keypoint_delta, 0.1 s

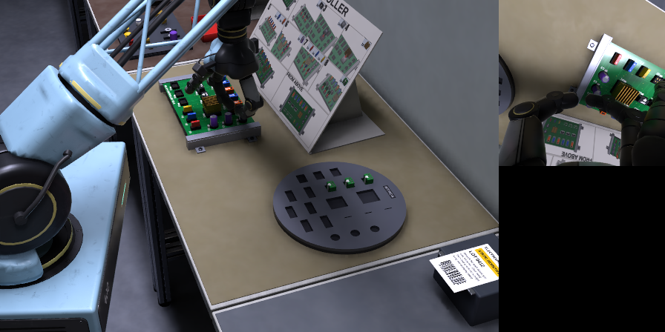R -33 842 1265, 2 100 -2, -65 2 76, 10, tips 0 -18 157, 30 124 158, 0 16 160, -30 121 160. Camera 919, 0 62 79, 100 0 0

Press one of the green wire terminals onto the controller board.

R547500471509499504492500498t500500500i500500500m500500500r500504496
